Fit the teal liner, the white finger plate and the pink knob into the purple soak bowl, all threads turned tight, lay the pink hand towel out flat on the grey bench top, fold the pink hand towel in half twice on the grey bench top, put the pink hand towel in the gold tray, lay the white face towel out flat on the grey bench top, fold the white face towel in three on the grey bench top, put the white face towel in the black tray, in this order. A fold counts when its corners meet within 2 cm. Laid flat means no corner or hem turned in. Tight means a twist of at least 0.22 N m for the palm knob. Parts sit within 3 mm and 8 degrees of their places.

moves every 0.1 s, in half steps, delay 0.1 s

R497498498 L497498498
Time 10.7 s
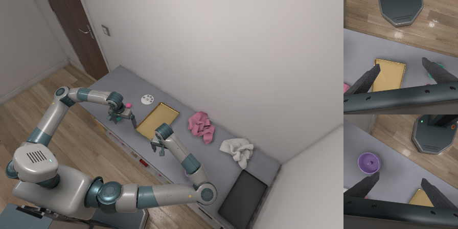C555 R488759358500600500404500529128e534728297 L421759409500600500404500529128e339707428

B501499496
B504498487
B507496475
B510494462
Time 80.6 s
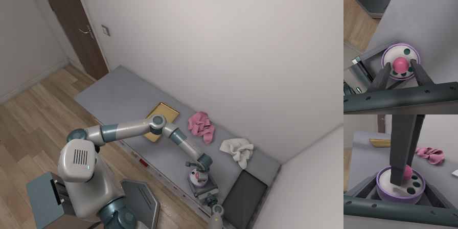C555 R539813343467531589594500534123e523765211 L540806337500600500478500598060e475730392

L497496501501368498500
L497496501498368499500
L497496501498370499500
L497498501498370499500
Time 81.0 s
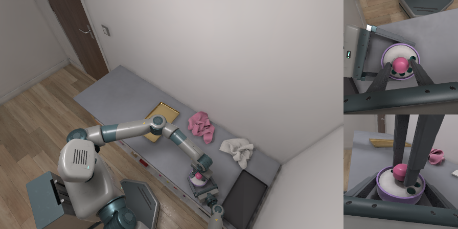C555 R539813343467531589594500534123e523765211 L540805337500600500415500552060e475730392

L496498499500368500500
L496498499500368500500
L497498501500368500500
L497498501501370498500
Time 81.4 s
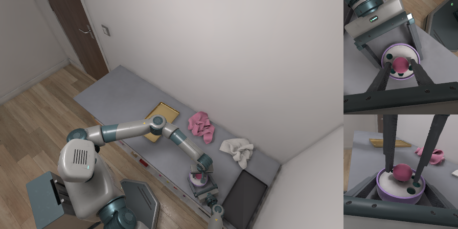C555 R539813343467531589594500534123e523765211 L540805337500600500403500475060e475731392

L497498501501370498500
L497496501501370498500
L497496501498368499500
L497496501498368499500
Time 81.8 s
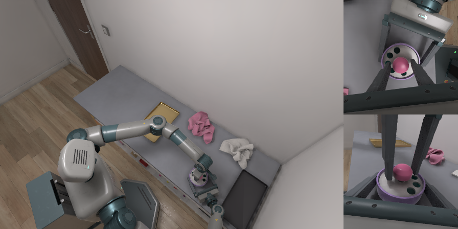C555 R539813343467531589594500534123e523765211 L541806337500600501450501413060e475731391

L496498502498368499500
L497498501500370500500
L497498501500370500500e500516493
L496496499500368500500
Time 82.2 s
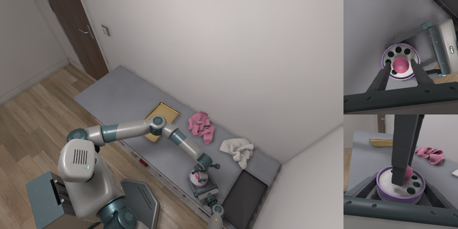C555 R539813343467531589594500534123e523765211 L541805337500600500527500404060e475732392

L496498499500368500500
L496496499500368500500
L496498499500370500500
L496498499500370500500
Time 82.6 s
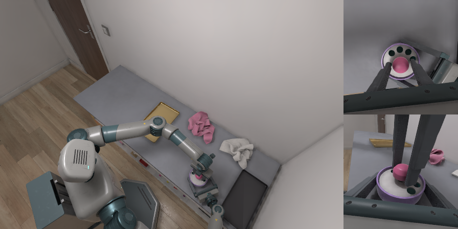C555 R539813343467531589594500534123e523765211 L541805337500600500588500452060e475734392

L497498501500370500500
L497498501500376500500
L497496501500412500500
hold
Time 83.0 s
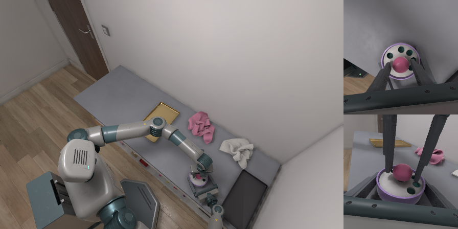C555 R539813343467531589594500534123e523765211 L541805337500600500596500527060e474736392

hold
L497498501500498500500
hold
L497498501500500500497
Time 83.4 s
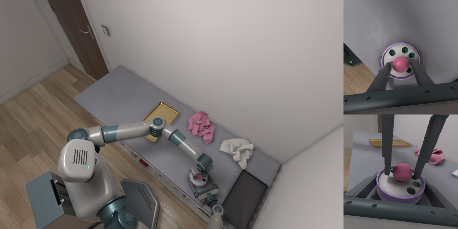C555 R539813343467531589594500534123e523765211 L541805337500600500593500538060e474736392

hold
L494498501501500498497
L494498501501500498497
L497498501500500500497
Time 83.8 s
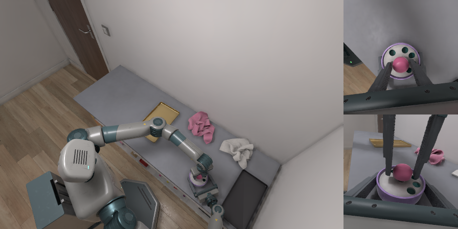C555 R539813343467531589594500534123e523765211 L541805337500600500593500538054e474736392

L497496501500500500497
L497496501500500500497
L497498501500500500497
L497498501500500500497
